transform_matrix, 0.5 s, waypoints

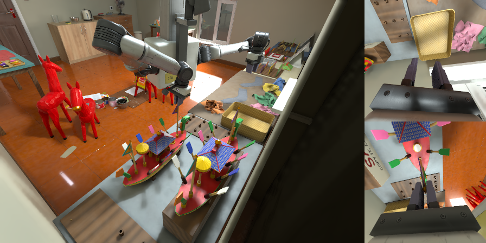R 329 -159 1068, -10 -5 -99, -94 -33 11, 10. L 380 331 1170, 0 0 -100, 0 100 0, 34. Base. Camera 975 -601 1552, -64 46 -62, 56 83 4
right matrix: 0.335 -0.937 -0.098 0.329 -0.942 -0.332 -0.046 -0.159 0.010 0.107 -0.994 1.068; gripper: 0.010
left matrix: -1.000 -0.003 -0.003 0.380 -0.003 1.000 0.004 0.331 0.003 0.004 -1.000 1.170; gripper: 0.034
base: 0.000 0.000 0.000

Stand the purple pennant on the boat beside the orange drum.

right matrix: 0.335 -0.937 -0.092 0.329 -0.942 -0.334 -0.031 -0.160 -0.002 0.097 -0.995 1.065; gripper: 0.000
